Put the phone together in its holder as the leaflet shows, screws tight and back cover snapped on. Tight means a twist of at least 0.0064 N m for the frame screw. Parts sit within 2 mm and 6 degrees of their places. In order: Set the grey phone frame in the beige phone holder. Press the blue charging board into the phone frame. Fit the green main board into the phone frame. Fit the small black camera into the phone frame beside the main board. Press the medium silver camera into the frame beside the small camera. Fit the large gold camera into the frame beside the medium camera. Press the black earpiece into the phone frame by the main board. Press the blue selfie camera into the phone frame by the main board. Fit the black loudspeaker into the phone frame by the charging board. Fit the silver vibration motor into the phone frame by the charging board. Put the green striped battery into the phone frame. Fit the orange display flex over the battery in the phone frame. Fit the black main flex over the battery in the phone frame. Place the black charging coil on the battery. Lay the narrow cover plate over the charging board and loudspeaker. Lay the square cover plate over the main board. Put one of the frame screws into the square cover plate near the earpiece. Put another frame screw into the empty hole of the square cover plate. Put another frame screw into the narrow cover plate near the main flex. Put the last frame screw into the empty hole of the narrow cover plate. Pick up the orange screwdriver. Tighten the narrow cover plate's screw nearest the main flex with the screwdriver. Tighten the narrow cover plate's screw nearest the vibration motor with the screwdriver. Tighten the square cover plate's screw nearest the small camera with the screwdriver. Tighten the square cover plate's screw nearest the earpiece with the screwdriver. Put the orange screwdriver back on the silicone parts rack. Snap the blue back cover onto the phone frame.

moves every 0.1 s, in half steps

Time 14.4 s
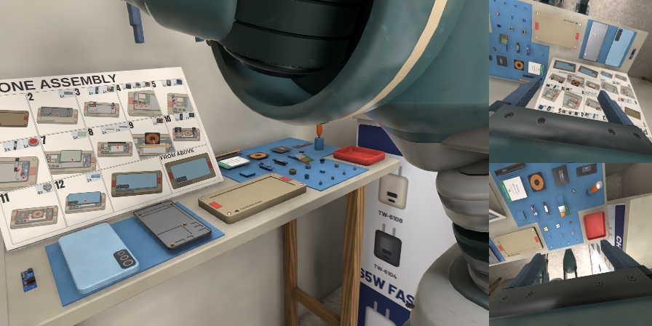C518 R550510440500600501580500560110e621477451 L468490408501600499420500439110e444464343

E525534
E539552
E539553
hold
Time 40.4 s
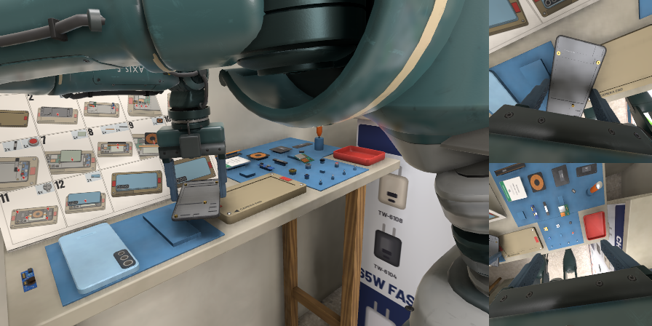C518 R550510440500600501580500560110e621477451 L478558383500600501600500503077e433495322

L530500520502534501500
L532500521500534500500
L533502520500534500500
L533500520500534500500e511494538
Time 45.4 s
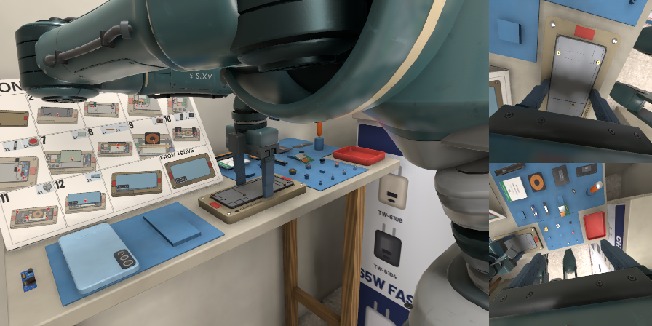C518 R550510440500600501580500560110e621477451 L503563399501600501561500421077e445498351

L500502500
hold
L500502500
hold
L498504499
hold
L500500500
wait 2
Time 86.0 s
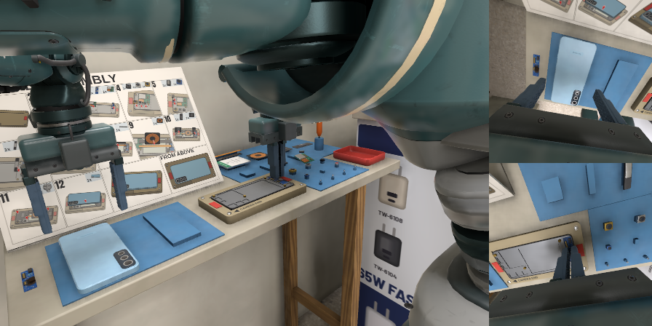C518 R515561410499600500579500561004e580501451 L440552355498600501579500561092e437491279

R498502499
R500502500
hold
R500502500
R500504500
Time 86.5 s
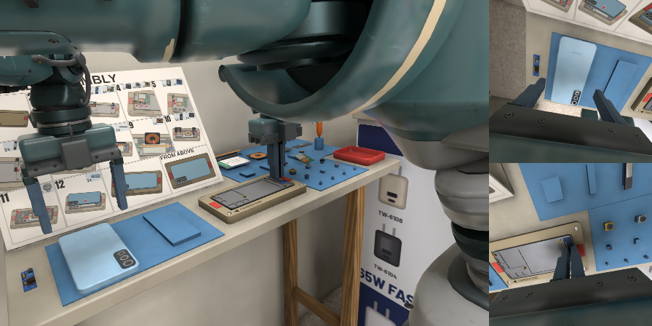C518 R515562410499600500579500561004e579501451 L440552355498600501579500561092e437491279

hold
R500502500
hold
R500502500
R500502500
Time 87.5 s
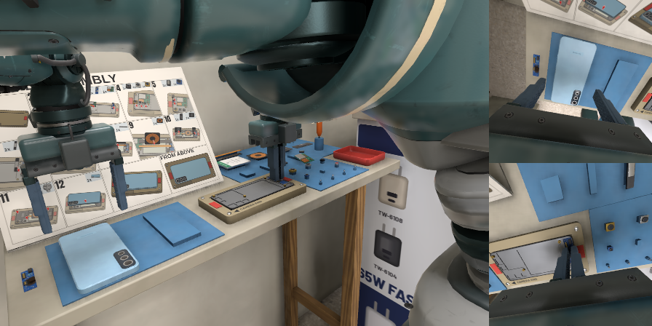C518 R515563410499600500579500561004e579501451 L440552354498600501579500561092e437491279

R500504500
hold
R500506500
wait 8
R498506499
hold
R498508499
hold
R498510499
hold
hold
hold
hold
hold
R498502499500500500540
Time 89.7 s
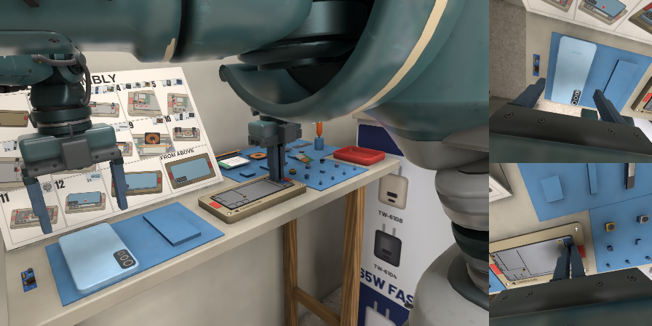C518 R515563410500600500579500561005e579501450 L440552354498600501579501561092e437491279

R498496499500500500540
R502490501500500500540
R502482501500500503533
R504484508
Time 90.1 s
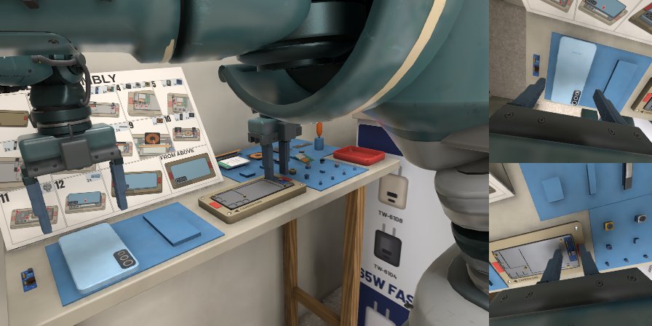C518 R515561410500600500579500561032e579500451 L440552355499600501579500561092e437491279

R508488516
R510488520
R510486520
R508486519
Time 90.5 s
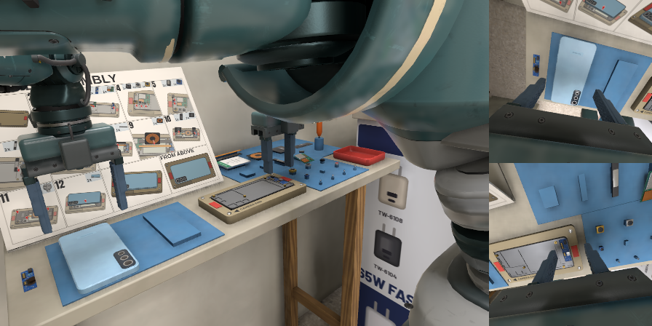C518 R517558413499600500579501561052e583499452 L440552355498600501579500561092e437491279

R510488520
R516496529503500502500
R522502541506500505500
R526504549511500506500
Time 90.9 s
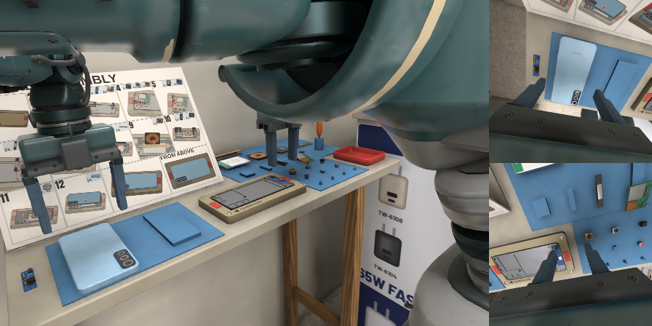C518 R520557420497600503579501561052e589497453 L440552355499600501579500561092e437491279

R526504552511500506500
R526504549510500507500
R526506549510500507500
R526504549510500507500
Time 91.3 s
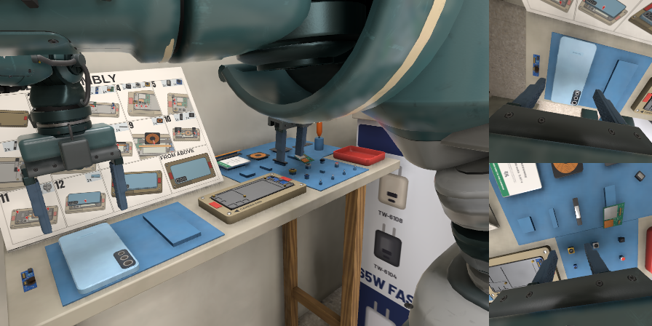C518 R526558431492599510579500561052e600497454 L440552355499600501579500561092e437491279

R527504548510500507500
R526504549510500507500
R525506551508502506500
R525506551510502507500
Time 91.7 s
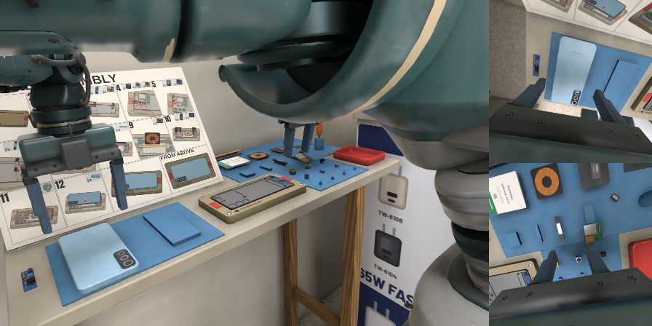C518 R530558440487598516579500561052e610496454 L440552355499600501579500561092e437491279

R524506548511500506500
R518508533
R512510521502500501500
R509512514
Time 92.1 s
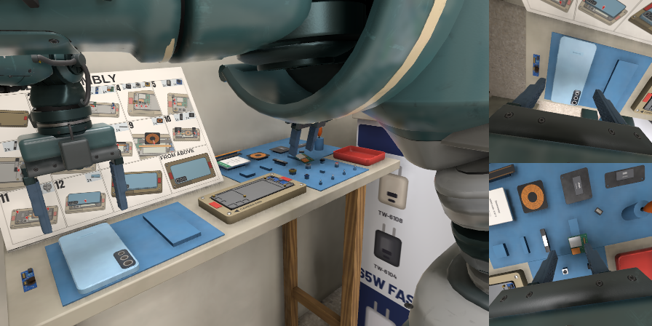C518 R535560448484597521579500561052e617497452 L440552355498600501579500561092e437491279

R509512512
R509512512
R509512512
R507508508
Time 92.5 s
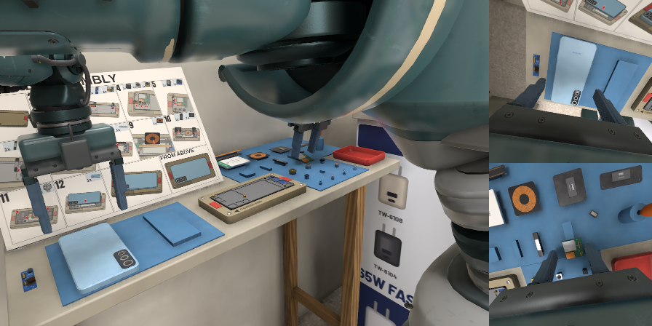C518 R537563451484596521580500561052e619498452 L440552355499600501579500561092e437491279

hold
hold
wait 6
R500502500
R500504503502500501500
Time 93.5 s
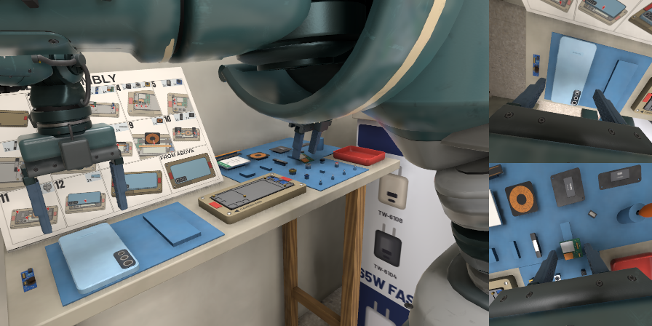C518 R537563452484596521580500561052e619498452 L440552355498600501579500561092e437491279

R500508503
R503510502503500502500
R503508502
R502506501
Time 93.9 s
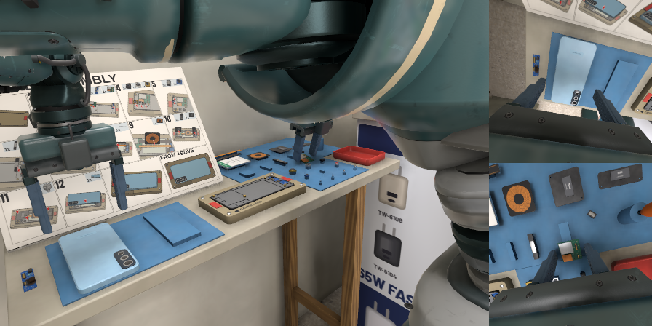C518 R538565452483596523580500561052e620498452 L440552355499600501579500561092e437491279

R499504502
R499504502
hold
R500502500
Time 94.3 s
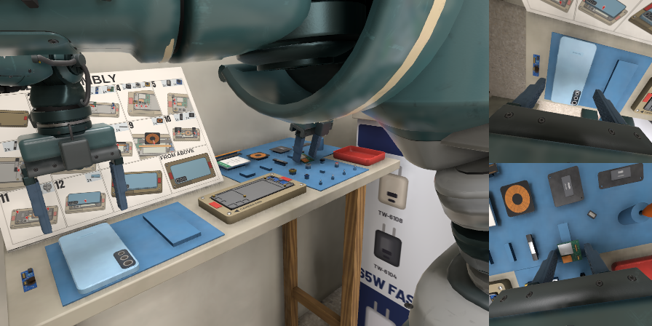C518 R538566452483596523580500561052e620499452 L440552355499600501579500561092e437491279

hold
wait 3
R500500500500500500482
hold
hold
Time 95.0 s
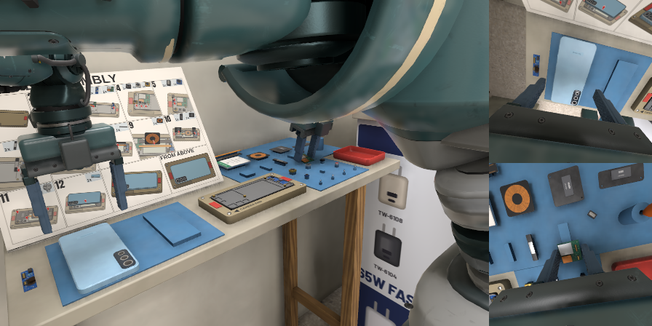C518 R538566452483596523580500561038e620499452 L440552355498600501579500561092e437491279

hold
hold
hold
R500500500500500500494
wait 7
R500496500
R501492498
R501490498
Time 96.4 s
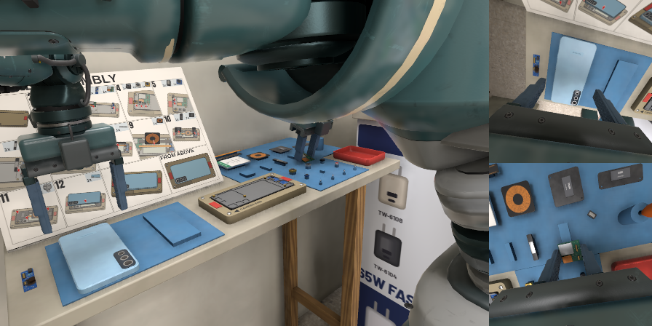C518 R538565452483596523580500561038e620499452 L440552355499600501579500561092e437491279

R502490497
R501488496
R499486492
R497484488
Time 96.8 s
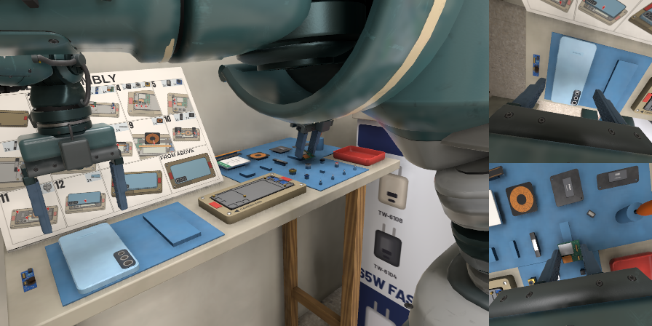C518 R538563451483596523580500560038e620498452 L440552355498600501579501561092e437491279

R495484486
R494484488
R491486486
R479492472497500498500
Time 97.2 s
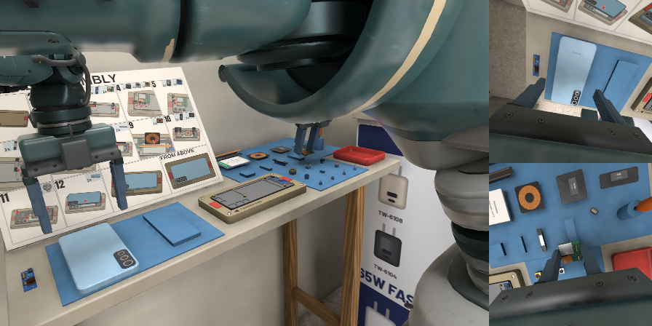C518 R537560448483596523580500560038e619497452 L440552355498600501579501561092e437491279

R465496456494498495500e447496511
R457500451494500495500
R457500451494500495500
R459500452494500495500
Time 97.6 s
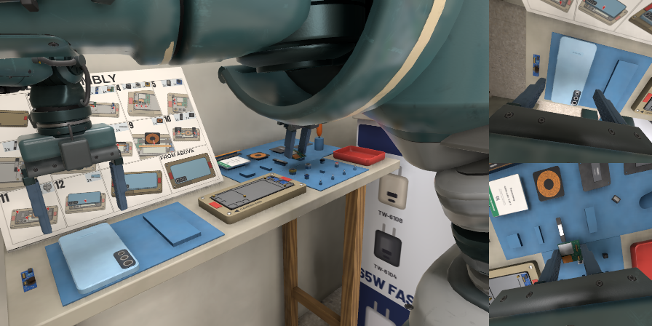C518 R528559439486597519579500561038e607497454 L440552355498600501579501561092e437491279

R459498452494500495500
R458498449492500497500
R458500449491500496500
R457500448492498494500
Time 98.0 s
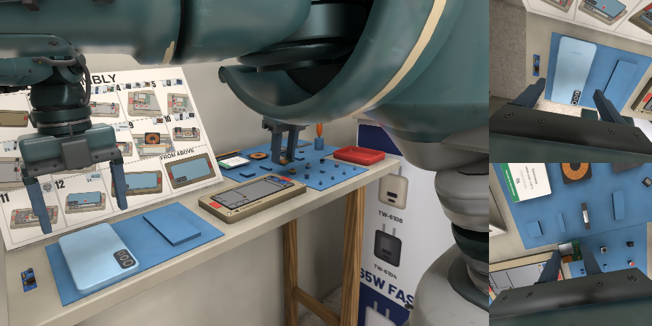C518 R520559428490599513579500561038e593498454 L440552355498600501579501561092e437491279

R458498449494498495500
R460498450494500495500
R460500450494500495500
R457500453494500495500
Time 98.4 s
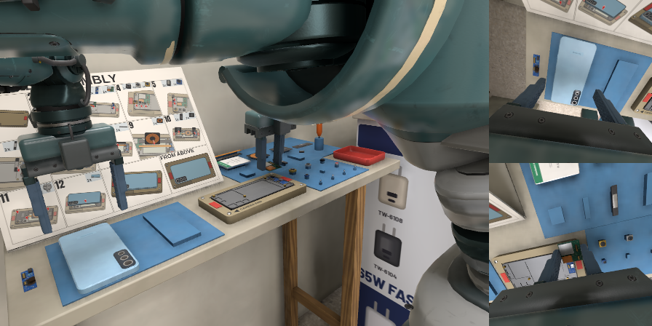C518 R511559417494599508579500561038e579499451 L440552355498600501579501561092e437491279

R457498453494500495500
R457498451494500495500
R457500451492500497500
R455500454492500497500
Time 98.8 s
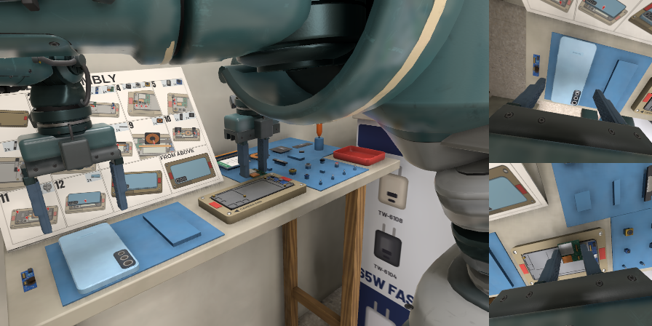C518 R503558408497600504579500561038e567501446 L440552355498600501579501561092e437491279

R458498456494500495500
R468502463
R479506472
R487508478
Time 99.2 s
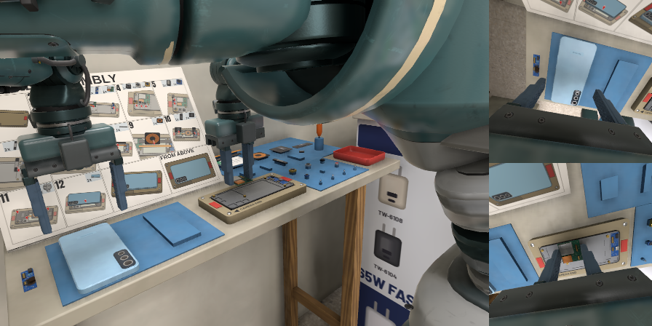C518 R494559399500600501579500561038e558502440 L440552354498600501579501561092e437491279

R488506476
R485506476
R484506478
R489506484
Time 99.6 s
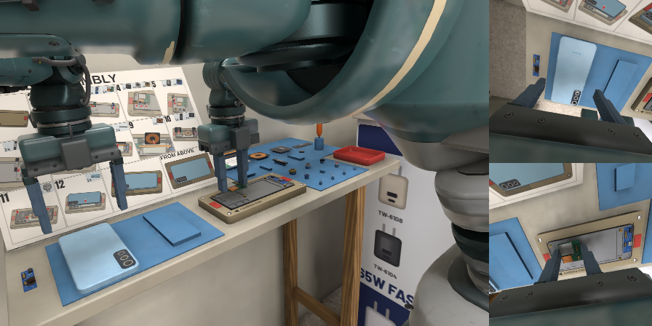C518 R491560394500600501579500561038e554502437 L440552355498600501579501561092e437491279

R495506494
R497506498
R497508498
R497508498
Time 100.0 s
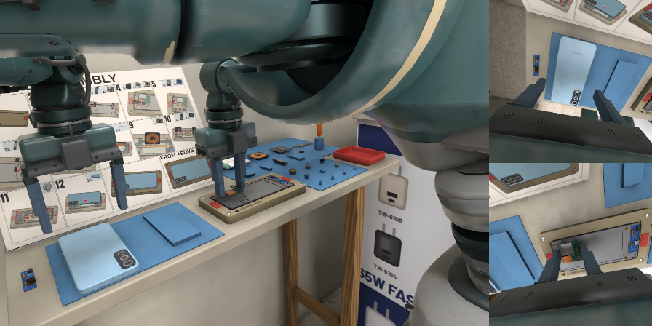C518 R491561393500600501579500561038e553503436 L440552355498600501579501561092e437491279

R498506499
hold
R501502498
hold
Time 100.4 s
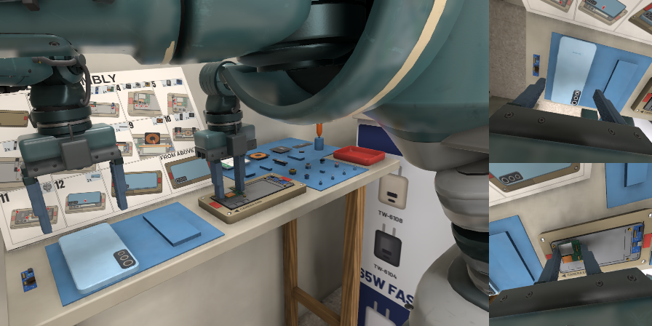C518 R490562393499600501579500561038e552504436 L440552355498600501579500561092e437491279

R500500500
hold
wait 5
R500502503
hold
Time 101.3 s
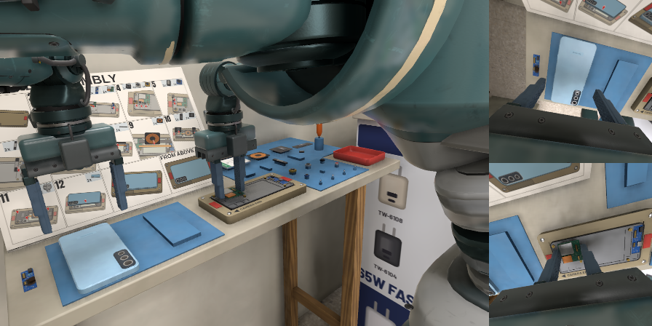C518 R490563393500600501579500561038e553504436 L440552355498600501579500561092e437491279

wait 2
R500502500
hold
R500502500
hold
R500502500
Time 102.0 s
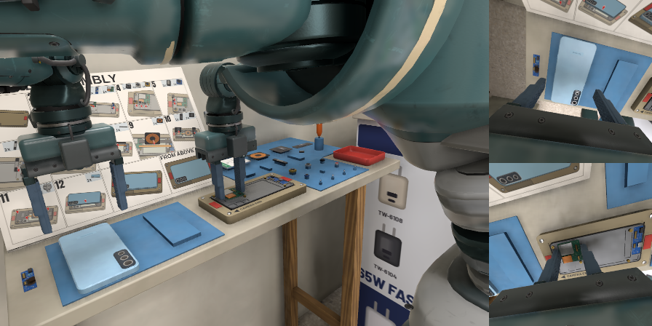C518 R490563393500600501579500561038e553504436 L440552355498600501579500561092e437491279

hold
hold
hold
R500502500
hold
R500500500
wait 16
R498500499
hold
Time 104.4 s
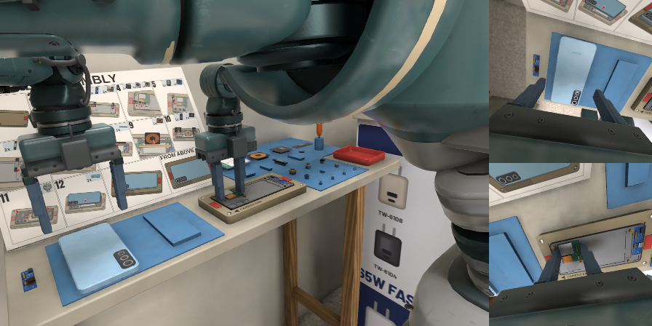C518 R490563393500600501579500561038e553504436 L440552355498600501579501561092e437491279

hold
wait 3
R500500500500500500514
R500500500500500500506
hold
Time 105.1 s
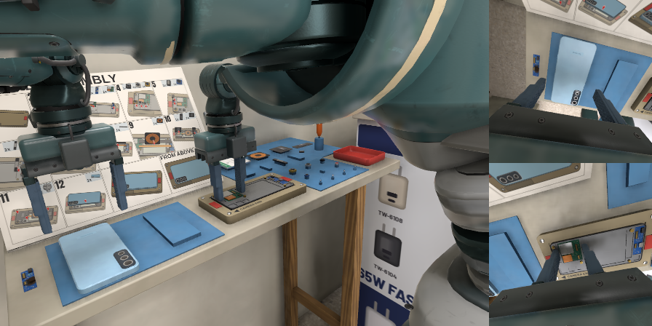C518 R490563393499600501579500561044e553504436 L440552355498600501579500561092e437491279

hold
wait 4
R500498500
hold
R500496500
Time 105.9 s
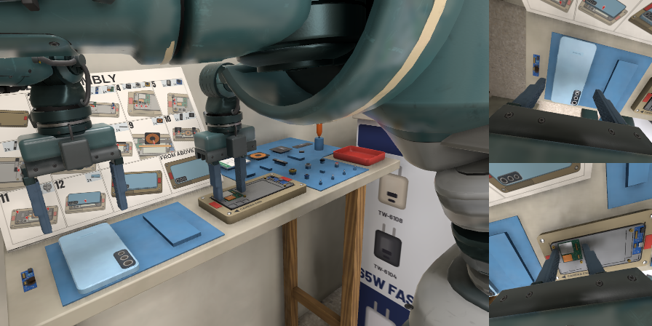C518 R490563393500600501579500561044e553504436 L440552355498600501579500561092e437491279

R500494500
R499494502
R500494500
R500496500
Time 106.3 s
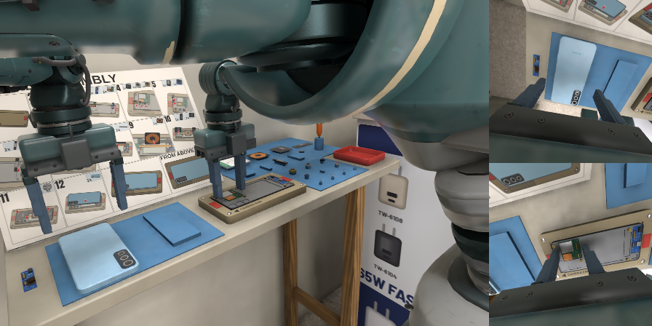C518 R490562393499600501579500561044e552503436 L440552355498600501579500561092e437491279

hold
hold
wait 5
R500500500500500500462
R498500499
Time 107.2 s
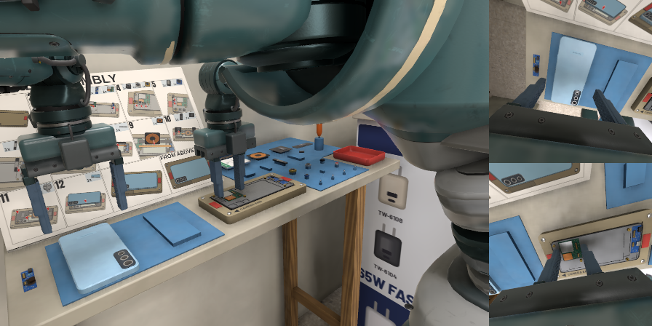C518 R490562393499600501579500561034e552503436 L440552355498600501579500561092e437491279

hold
R500500497
hold
R500502497
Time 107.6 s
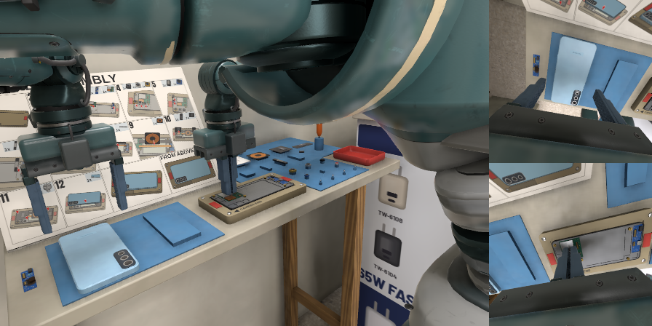C518 R490562393499600501579500561003e552503436 L440552355498600501579500561092e437491279

hold
hold
R500502500
hold
R500504500
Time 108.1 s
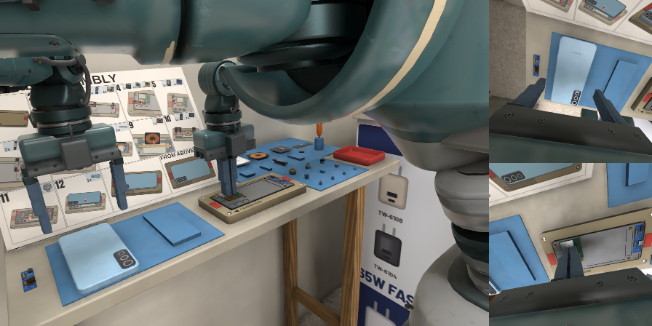C518 R490562392500600501579500561002e552503436 L440552355498600501579500561092e437491279

hold
R499502502
R500502500
hold
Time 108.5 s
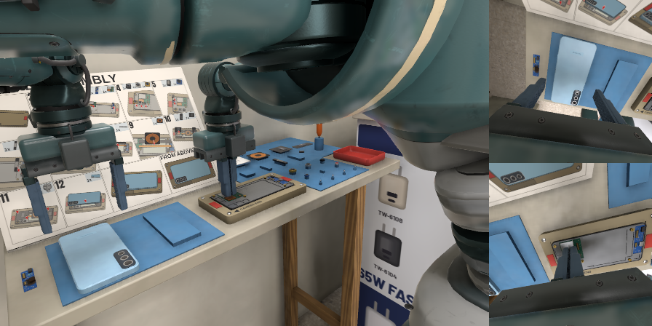C518 R490563393500600501579500561002e552504436 L440552355498600501579500561092e437491279

R500502500
R500502500
R500504500
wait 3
R500506500
R500508500
hold
hold
R500500500
hold
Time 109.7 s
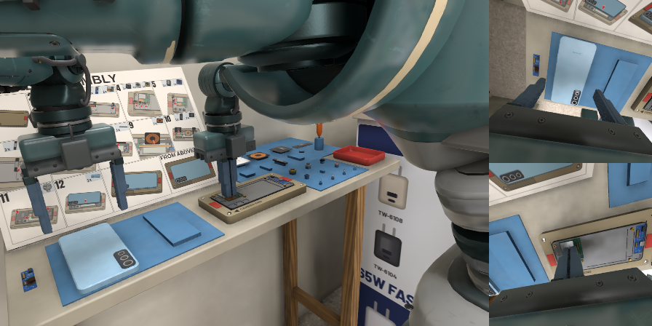C518 R490563392500600501579500561002e552504436 L440552354498600501579501561092e437491279

hold
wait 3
R502496501500500500520
R503490502
R503486502
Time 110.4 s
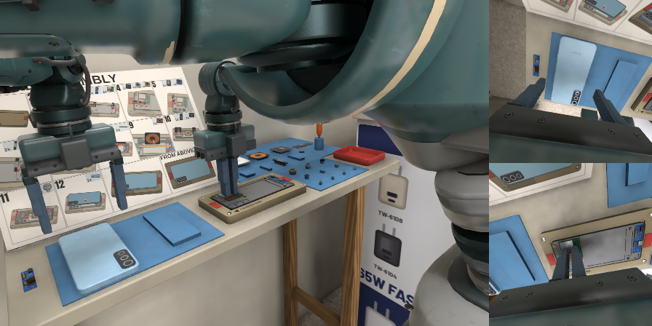C518 R490562393500600501579500561011e552503436 L440552355498600501579500561092e437491279

R504486505
R512486511500508500500
R518484519498518499500
R523484522498522499500
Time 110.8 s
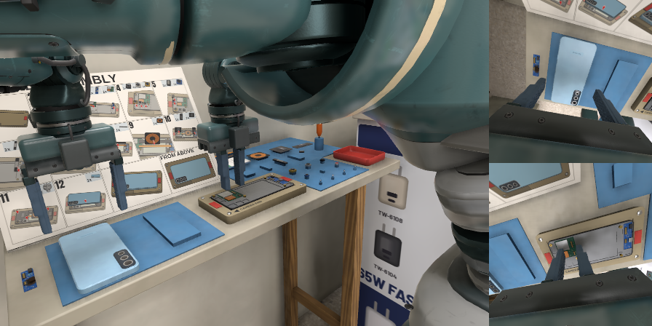C518 R492559395500600500583500556022e555502438 L440552355499600501579500561092e437491279

R525486524500524500500
R531492528500526500500
R538496533500530500500
R541500535500532500500
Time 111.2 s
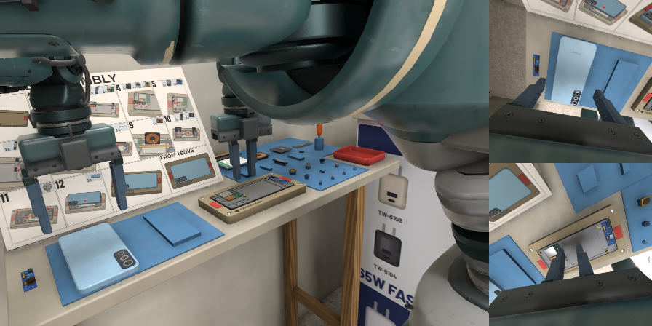C518 R498557401499600500592500539022e562501443 L440552355499600501579500561092e437491279

R541502535500532500500
R541502535498532499500
R541500535498532499500
R539500534501530498500
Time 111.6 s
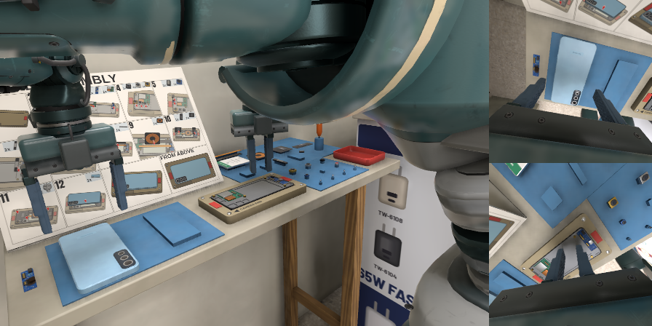C518 R506557408500600500598501519022e573502448 L440552355499600501579500561092e437491279

R539502534501532498500
R541502535500532500500
R541500538500532500500
R541500538500532500500
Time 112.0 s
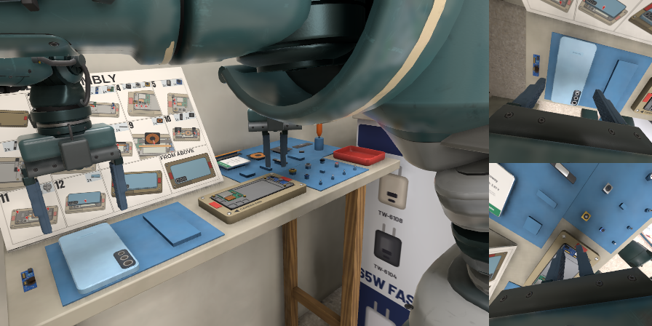C518 R515557417500600500600500492022e584502452 L440552355499600501579500561092e437491279

R540502537500532500500
R541504535500532500500
R542504537501532498500
R541502535501530498500
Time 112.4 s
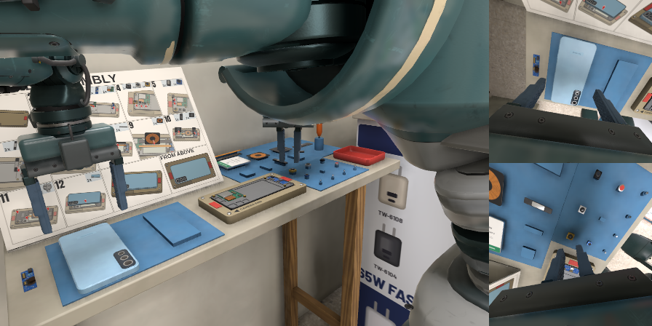C518 R524557424500600500595500469022e595502453 L440552355499600501579500561092e437491279

R541502535500532500500
R542502537500532500500
R541502538500532500500
R540502537500532500500
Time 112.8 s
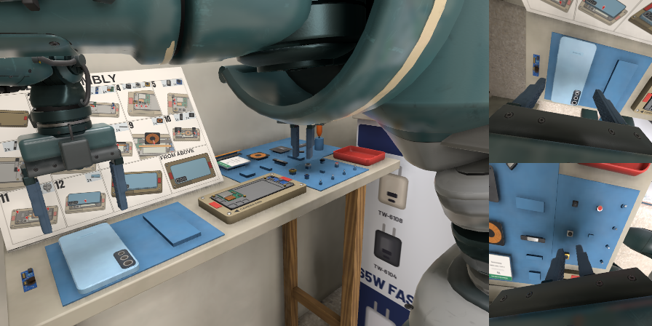C518 R533558433500600500585500448022e607501453 L440552355499600501579500561092e437491279

R541504535500530500500
R541504535500530500500
R539502534500530500500
R531504526500524500500
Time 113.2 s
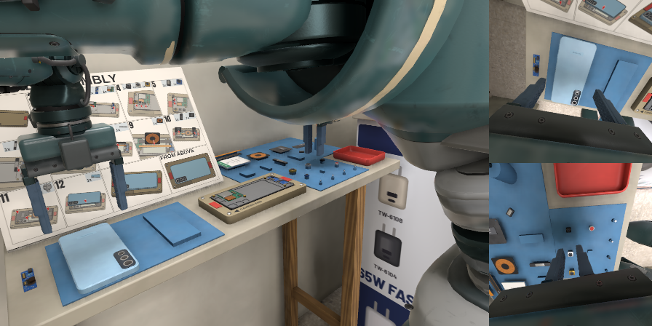C518 R541558440500600500571501430022e617501452 L440552355499600501579500561092e437491279

R518508516500514500500
R512510511501508498500
R510512510500508497500
R511512508500510500500
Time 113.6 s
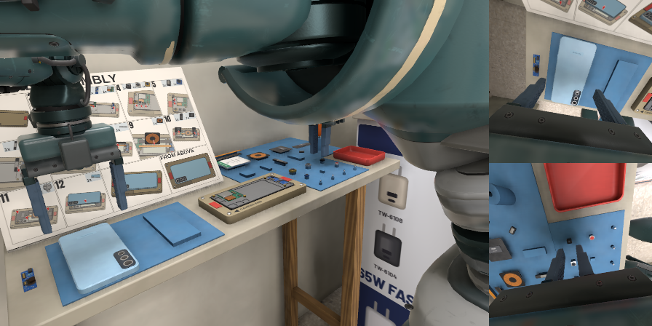C518 R544560444500600500565500424022e620501451 L440552355499600501579500561092e437491279

R510512507500508500500
R506506505500504500500
R502502501500502500500
R500500500
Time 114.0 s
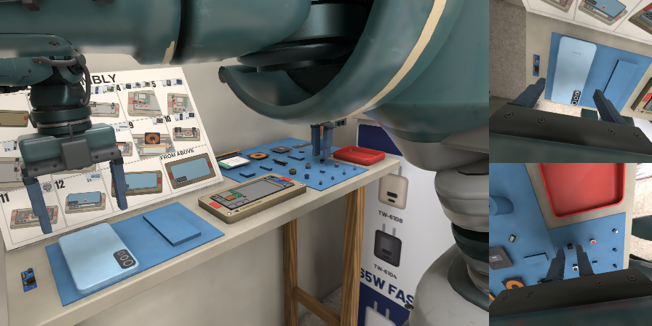C518 R546562445500600500562500421022e622502451 L440552355499600501579500561092e437491279

hold
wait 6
R500504500
R500506500
R500508500
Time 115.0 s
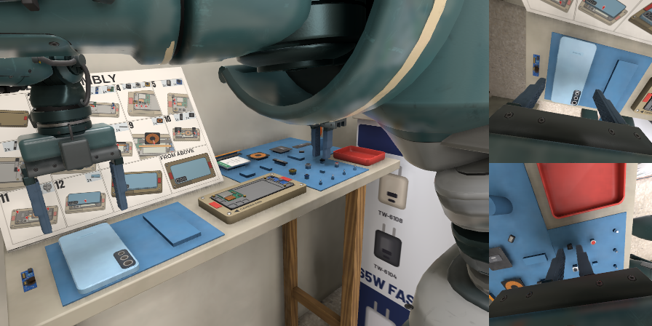C518 R546563445500600500562500421022e622502451 L440552355498600501579500561092e437491279

R500508500
R500508500500502500500
R500506500
R500504500
